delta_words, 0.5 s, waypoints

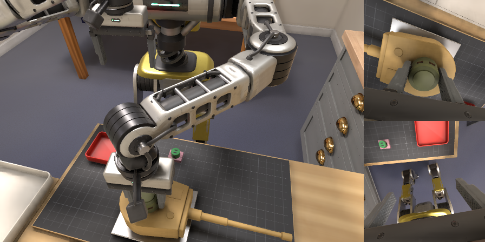R -131 317 513, 0 100 0, -99 0 11, 110. L -71 462 229, 0 100 0, -99 0 12, 49. Base. Camera 555, 0 72 70, 100 0 0

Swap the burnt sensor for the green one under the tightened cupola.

R right 0 L right 1 up 1 away 1 ccw 18 close 6 B500500500
